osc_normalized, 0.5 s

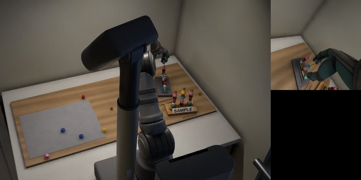R 549 -247 173, 0 0 -100, 21 -98 0, 38, tips 13 14 104, 20 65 106, 6 64 105. Base. Camera -589 386 1160, 68 -31 -67, -38 -92 5

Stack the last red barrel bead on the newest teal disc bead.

[0.091, 0.710, -0.208, 0.005, 0.001, 0.535, 0.05, 0.000, 0.000, 0.000, 0.000, 0.000, 0.000, 0.000, 0.000, 0.000, 0.000, 0.000, 0.000]
